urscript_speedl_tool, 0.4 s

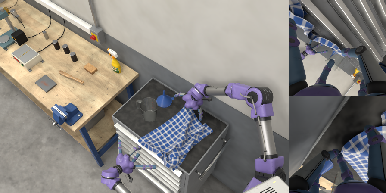R 183 1578 1046, -17 96 22, -71 3 -71, 0, tips 0 -8 181, 115 0 177, -1 9 183, -115 0 177. L -163 1612 737, 58 38 72, -24 93 -29, 41, tips 0 30 179, 146 0 158, 0 -30 179, -146 0 157. Camera 1640, -6 81 59, 100 7 0

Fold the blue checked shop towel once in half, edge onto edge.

speedl(in_tool([-0.005, -0.017, -0.002, 0.10, 0.03, 0.04]), a=5) # right
rq_move(255) # right
set_thumb([0.000, 0.000, 0.000]) # right
set_index([0.000, 0.000, 0.000]) # right
set_middle([0.000, 0.000, 0.000]) # right
set_ring([0.000, 0.000, 0.000]) # right
speedl(in_tool([-0.026, -0.008, 0.003, -0.18, -0.04, -0.03]), a=5) # left
rq_move(202) # left
set_thumb([0.000, 0.000, 0.000]) # left
set_index([0.000, 0.000, 0.000]) # left
set_middle([0.000, 0.000, 0.000]) # left
set_ring([0.000, 0.000, 0.000]) # left
